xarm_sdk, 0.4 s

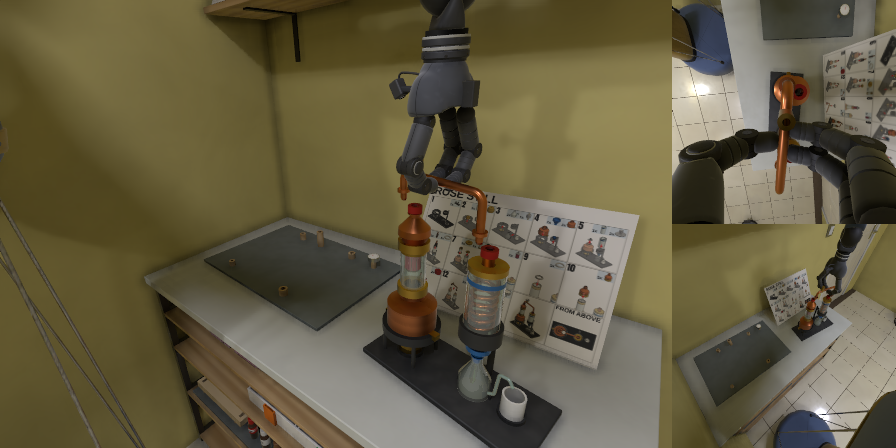R 584 -520 372, 5 3 -100, 99 -16 4, 8, tips 0 -16 159, 15 14 160, -15 14 160. Base. Camera 102 -747 535, 68 62 -38, 65 -75 -5
arm.set_servo_cartesian([583.7, -519.9, 371.6, 177.5, -2.2, 80.7])
arm.set_gripper_position(43)
arm.move_thumb(0.0, -16.5, 158.7)
arm.move_index(15.2, 13.8, 159.9)
arm.move_middle(-15.2, 13.5, 159.8)
base.move(0.0, 0.0, 0.0)

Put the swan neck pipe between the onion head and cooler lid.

arm.set_servo_cartesian([604.3, -532.2, 367.2, 177.3, -2.0, 80.6])
arm.set_gripper_position(0)
arm.move_thumb(0.0, -13.2, 157.2)
arm.move_index(15.2, 10.7, 158.0)
arm.move_middle(-15.2, 9.6, 157.8)
